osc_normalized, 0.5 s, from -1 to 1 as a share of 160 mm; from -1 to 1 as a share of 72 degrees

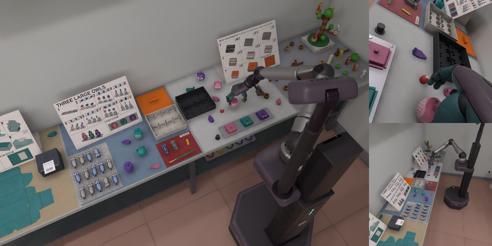R 569 -8 79, 0 0 -100, 33 94 0, 73, tips 15 3 125, 24 90 126, 7 91 125, -10 40 66, -21 39 59. Base. Camera -404 719 1526, 54 -21 -81, -42 -91 -5

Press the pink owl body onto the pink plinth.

[0.102, 0.007, 0.002, 0.000, 0.005, -0.038, -0.52, 0.000, 0.000, 0.000, 0.000, 0.000, 0.000, 0.000, 0.000, 0.000, 0.000, 0.000, 0.000, 0.000, 0.000, 0.000, 0.000, 0.000, 0.000]
